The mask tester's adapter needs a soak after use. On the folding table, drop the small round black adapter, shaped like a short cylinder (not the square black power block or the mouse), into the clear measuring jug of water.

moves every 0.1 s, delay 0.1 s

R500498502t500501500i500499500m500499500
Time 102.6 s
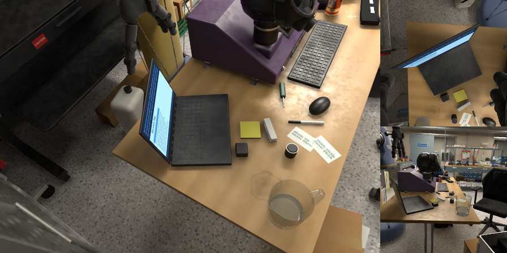C556 R459623404500600500554500584152t500408677i515590678m485590678e367498453

R505499500500501500500t500502501i500498501m500498501
R514501497499502499500t500509503i500493502m500493502
R525503493498503498500t500504500i500496500m500496500
R533504489498504498500t500503499i500497499m500497499
R540505486498504498500t500507498i500492498m500492498
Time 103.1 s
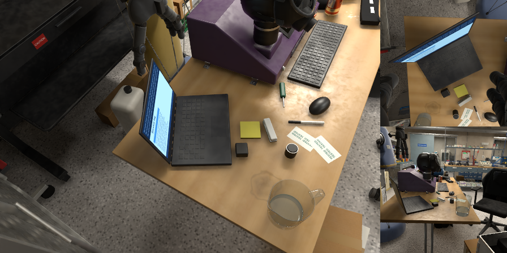C556 R467624402501600499557500582147t500415678i515584679m485584679e371499450

R545505484498505498500t500503501i500498501m500498501
R547506484498505498500t500512503i500491502m500491502e538504478
R548508484497504497500t500503499i500495499m500495499e540504480
R548510485497504497500t500507498i500492499m500492499
R547511486497505497500t500504497i500493498m500493498
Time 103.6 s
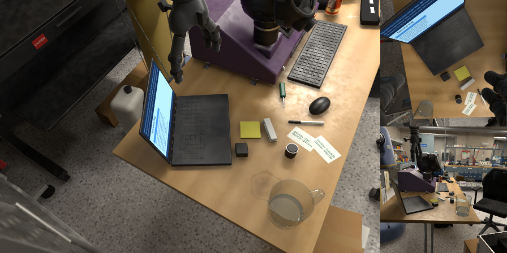C556 R492629392504600495563501577128t500424678i515574679m485574679e392500438

R547513485497505496500t500507499i500490499m500490499
R547515485497504496500t500507500i500489500m500489500
R546516486497504497500t500508500i500488500m500488500
R545516487497505497500t500507500i500488500m500488500
R545516487497505496500t500507500i500488500m500488500
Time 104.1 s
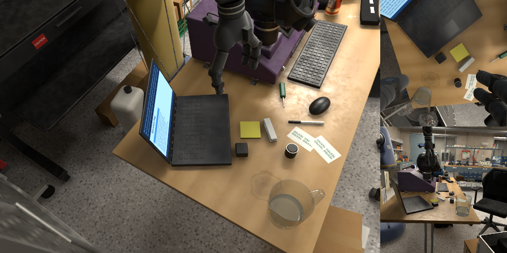C556 R519638384506599491570502571103t500434677i515559678m485559678e418503430

R543518486497504496500t500507500i500489500m500489500
R542521487497504497500t500508500i500495500m500495500
R541524487498504497500t500509500i500496500m500496500
R541526487497505497500t500509500
R541526486497505496500t500502500i500495500m500495500
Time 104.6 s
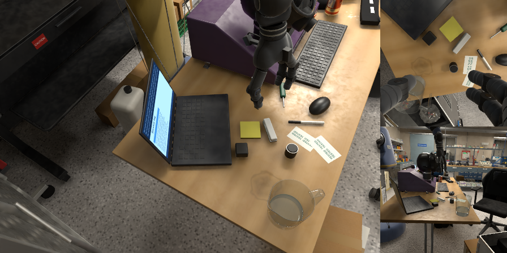C556 R543651376509599487576501564080t500446677i515548678m485548678e442511425

R537525488497504497500t500509499i500490499m500490499
R531523489498503497500t500503500i500499500m500499500
R524518492t500508500i500497500m500497500
R517513494t500499500i500505500m500505500
R510506497498500499500t500499500i500504500m500504500
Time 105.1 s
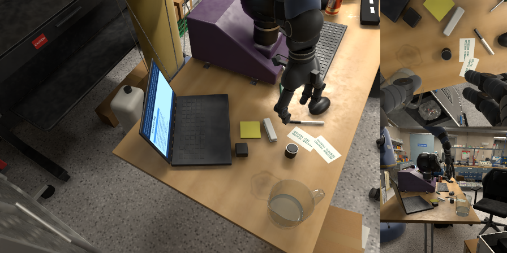C556 R561665370512598485580500560066t500454677i515543678m485543678e461522423

R503501500
R500498502
hold
hold
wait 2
R499497502
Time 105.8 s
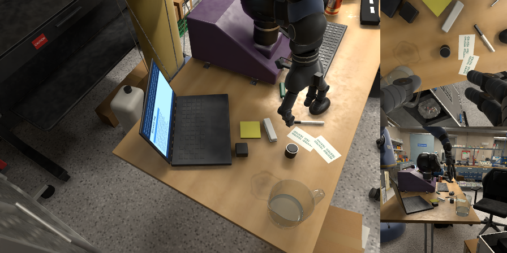C556 R563666369512598483580500560071t500453676i515546678m485546678e464523422

hold
R499497502
hold
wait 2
R500502502e504508499
R500508502e504514499
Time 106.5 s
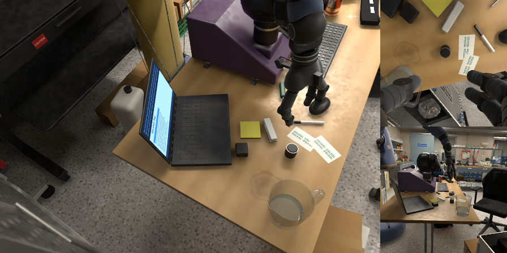C556 R562666369512598483580500560071t500453676i515546678m485546678e464523422

R499515501e503521499
R499520501e503526498
R500525501e504529497
R500522501e504526498
R499519502e503524499
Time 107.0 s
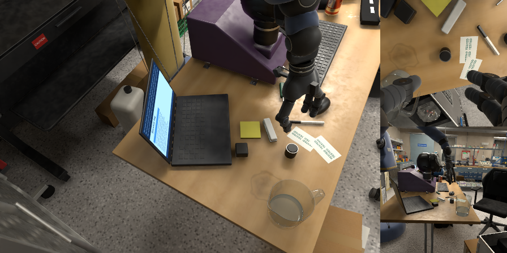C556 R562676369512598483580500560071t500452676i515546678m485546678e464533422

R499517502e502524499
R500517502e503525499
R500519501e503526498
R500517501e503524498
R499516501e503522499
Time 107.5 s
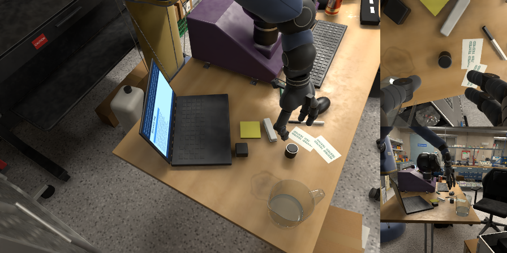C556 R562689369512598483580500560071t500452676i515546678m485546678e465546422

R500516502e503523499
R500517502e503524499
R499517501e503524499
R499515501e502523499
R500509502e501519500
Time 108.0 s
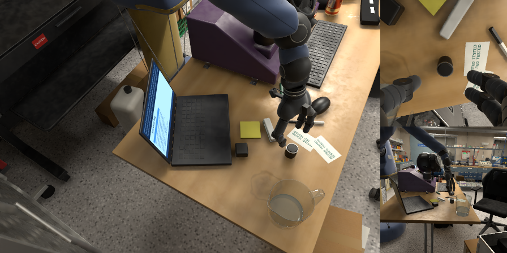C556 R562698369512598483580500560071t500452676i515546678m485546678e465554422

hold
hold
R500497501
hold
hold
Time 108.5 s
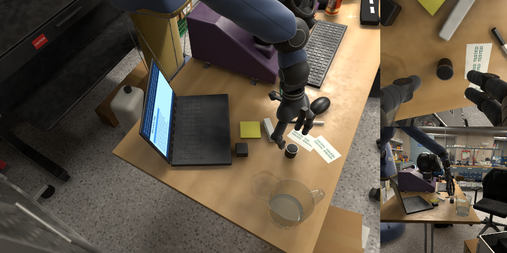C556 R562701370512598483580500560071t500452676i515546678m485546678e464558423

R501508500
R502518500
R502526499
R501527498
R501523498
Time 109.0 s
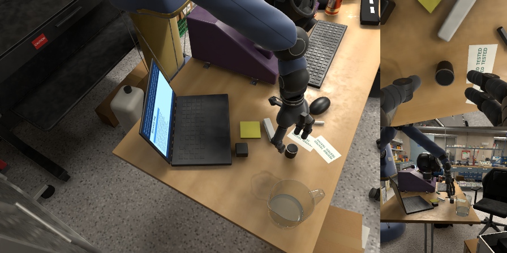C556 R563708369512598483580500560071t500452676i515546678m485546678e467562421

R502517499
R501512500
R501507501
R500503501
hold
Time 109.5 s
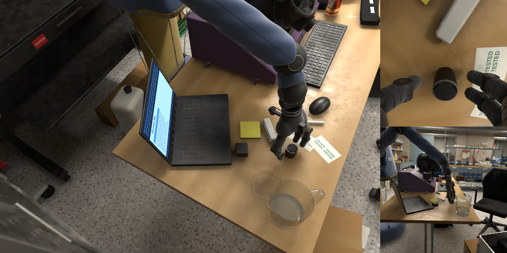C556 R564718368512598483580500560071t500452676i515546678m485546678e470568420

hold
hold
Rt500508500i500492500m500492500
Rt500512500i500488500m500488500
Rt500512500i500488500m500488500
Rt500512500i500488500m500488500
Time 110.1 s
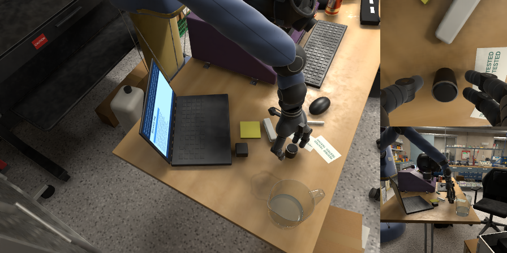C556 R564718368512598483580500560060t500459677i515541678m485541678e470569420

Rt500512500i500488500m500488500
Rt500512500i500488500m500488500
Rt500512500i500488500m500488500
Rt500504498i500498499m500496498
Rt500514494i500493496m500488495
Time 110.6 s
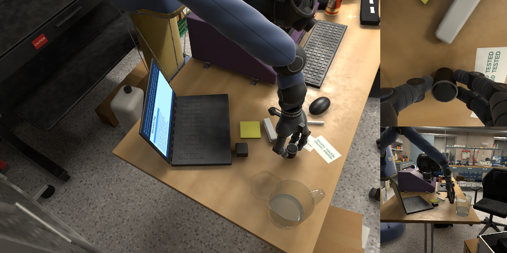C556 R564718368512598483580500560031t500473678i515524678m485528679e470569420

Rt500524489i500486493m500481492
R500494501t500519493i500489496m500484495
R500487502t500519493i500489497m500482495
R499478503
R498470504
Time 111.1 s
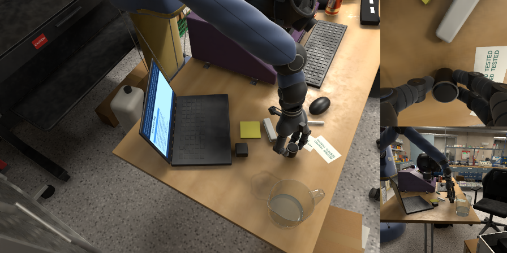C556 R564716368512598483580500560028t500475676i515523677m485528678e470567420

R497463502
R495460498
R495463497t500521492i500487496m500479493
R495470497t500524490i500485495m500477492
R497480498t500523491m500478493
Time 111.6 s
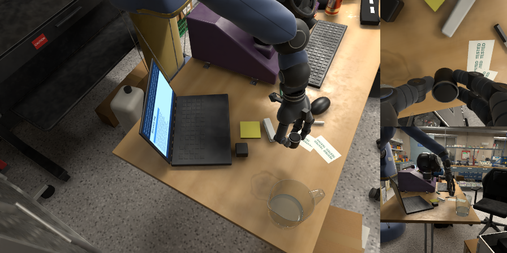C556 R562698367513598483580500560028t500475676i515523677m485528678e463557423

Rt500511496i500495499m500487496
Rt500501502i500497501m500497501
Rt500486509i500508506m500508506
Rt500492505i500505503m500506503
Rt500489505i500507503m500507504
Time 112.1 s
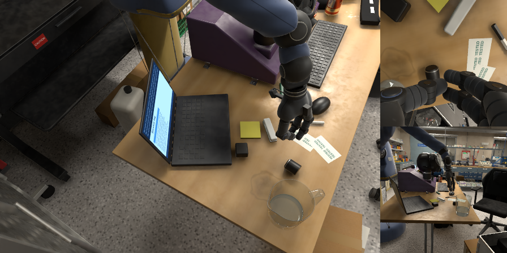C556 R561694366512598483580500560000t500492672i515510675m485510674e462555424

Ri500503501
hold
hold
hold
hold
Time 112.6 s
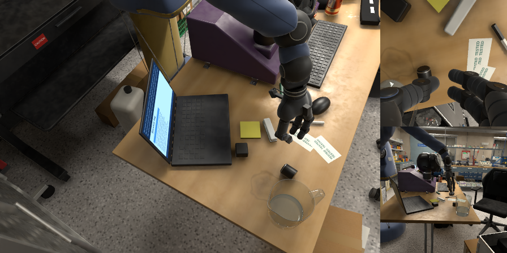C556 R561694366512598483580500560013t500482676i515517678m485517678e462555424

hold
hold
R497501494501499501500t500493500i500507500m500506499
R495505486501497501500t500496500i500505500m500504499
R494510479502495502500t500489500i500512500m500511500
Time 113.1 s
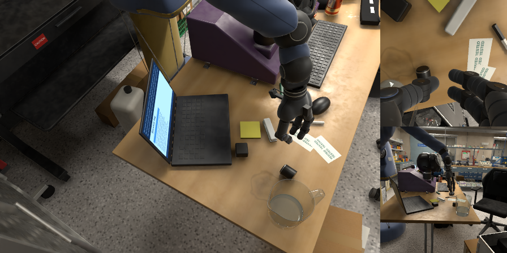C556 R561694365512598484580500560015t500480676i515518678m485518678e463555424

R492514474502494503500t500496500i500504500m500504500
R493522471502494503500t500490500i500510500m500511500
R495530472502494502500t500484500i500515500m500516500
R498532480502495502500t500483500i500517500m500517500
R500528490501496501500m500512500
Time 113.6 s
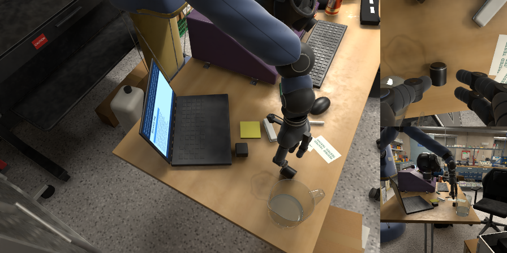C556 R558706351508599490573501569043t500466677i515532678m485532678e471566421

R501523497
R500519499
R500513500499500500500
R500508500
R501503501
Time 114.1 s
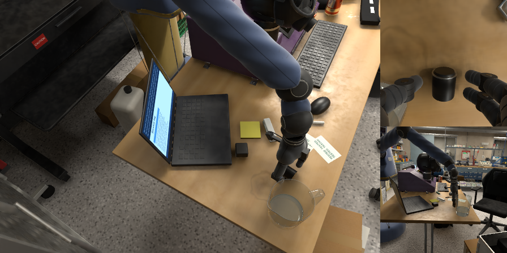C556 R558719347507599491570501571066t500455677i515543678m485544678e476575419

hold
hold
hold
hold
Rt500504500i500496500m500496500
Rt500512500i500488500m500488500
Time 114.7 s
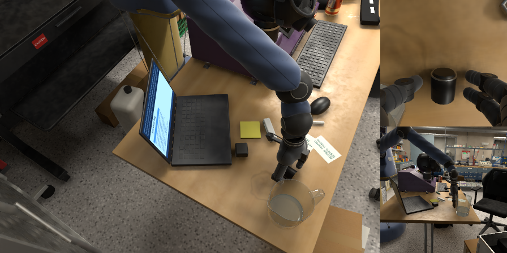C556 R558720347507599491570501571065t500455677i515543678m485543678e476576419

Rt500512500i500488500
Rt500512500i500488500m500488500
Rt500512500i500488500m500488500
Rt500512500i500488500m500488500
Rt500502500i500496500m500496500
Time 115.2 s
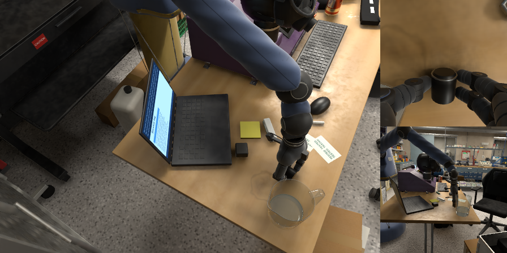C556 R558720347507599491570501571035t500471677i515528678m485528678e476576419

Rt500507497i500496498m500496498
Rt500514494i500491496m500491496
Rt500519492i500487495m500487495
R499497501t500518494
R499492502i500486496m500486496
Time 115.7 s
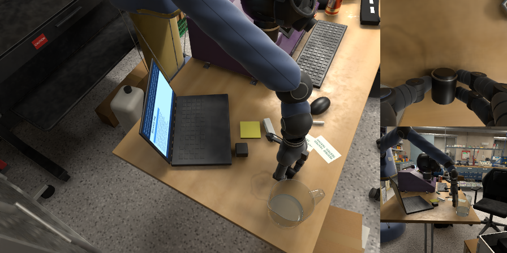C556 R558720347507599491570501571033t500472676i515528678m485528678e476576419

R500486503
R500478505
R499471506
R497464506
R496459506
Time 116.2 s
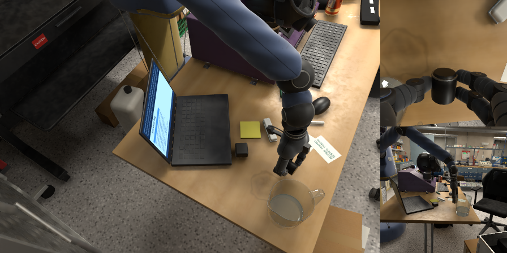C556 R558710349508599490570501571033t500472676i515528678m485528678e474570420

R496459506
R497462505
R498469505
R498477505
R499487503
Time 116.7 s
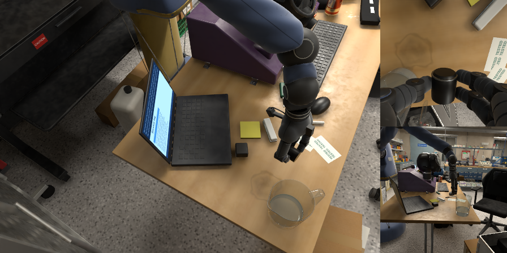C556 R556691351508599490570501571033t500472676i515528678m485528678e468558424

R500494502
hold
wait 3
R500497502
hold
hold
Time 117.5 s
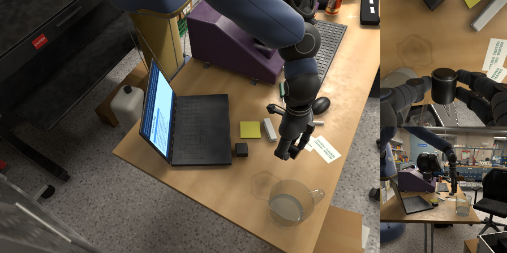C556 R556689352507599491570501571033t500472676i515528678m485528678e468556425

hold
R500489498
R499479494499501500500e499503498
R496472488499502499500e496504496
R492471480499503499500e500503498
R490474470498503500500e508506499
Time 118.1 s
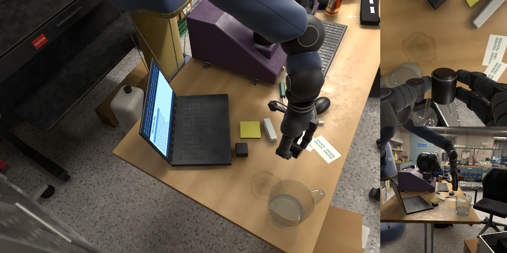C556 R556682348508599490571502570033t500472676i515528678m485528678e465555425

R489480462498503500500
R488487457499503500500
R487492456498503500500
R488495461
R489497469498502500500
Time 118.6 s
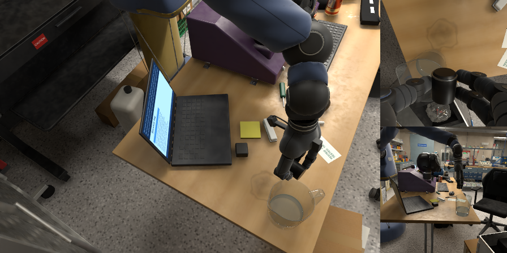C556 R550673327508599488575502566033t500472676i515528678m485528678e470559424

R493498478498503500500
R495499486
R497499493498501500500
hold
hold
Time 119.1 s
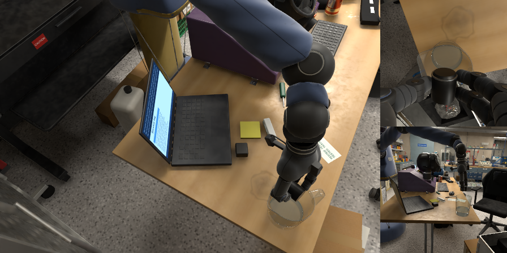C556 R547674314507599485577503563033t500472676i515528678m485528678e475566423

R501509500
R503519498
R502523497
R501519498
R500513500
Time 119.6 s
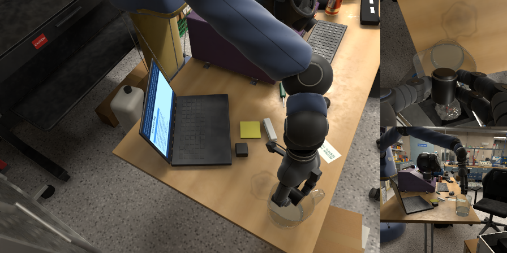C556 R548681313507599485577504563033t500472676i515528678m485528678e477571421

R500507502
hold
hold
R500498501
hold
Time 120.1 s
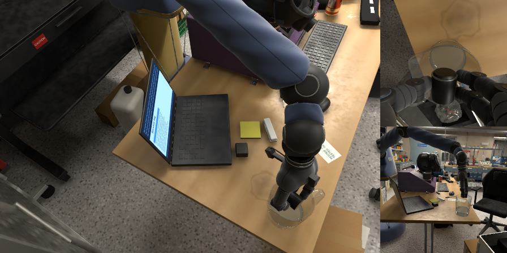C556 R548686313507599485577504563033t500472676i515528678m485528678e477573420

Rt500513496i500489497m500489497
R499498502t500504499i500496499m500496499
Rt500499500i500501500m500501500
Rt500498500i500502500m500502500
Rt500497500i500504500m500504500
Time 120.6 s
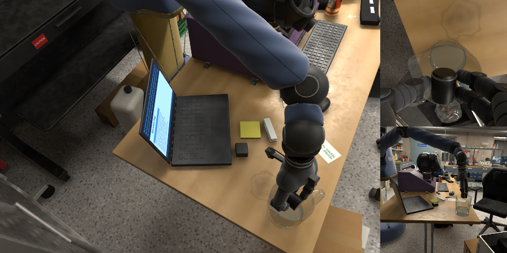C556 R548686313508599485577504563036t500470677i515529678m485529678e477573420

Rt500496500i500504500m500504500
Rt500493500i500507500m500507500
Rt500494500
hold
hold
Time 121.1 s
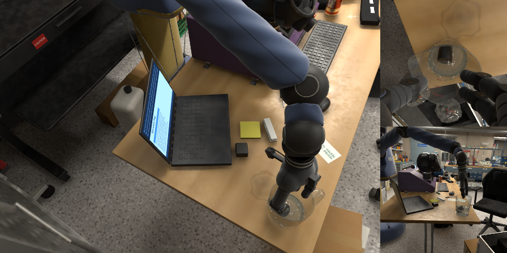C556 R548686313508599485577504563051t500463677i515536678m485536678e477573420

R499496502
R499490503
R499482504t500496500i500504500m500503500
R499471505
R499463506t500496500m500503500
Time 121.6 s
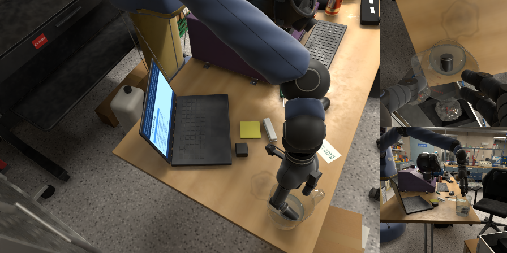C556 R547681313508599485577504563055t500460677i515538678m485538678e476571421

R498460507t500490500i500510500m500510500
R497461507t500496500i500504500m500504500
R497469505t500490500i500510500m500511500
R498477504t500491500i500509500m500510500
R499487503
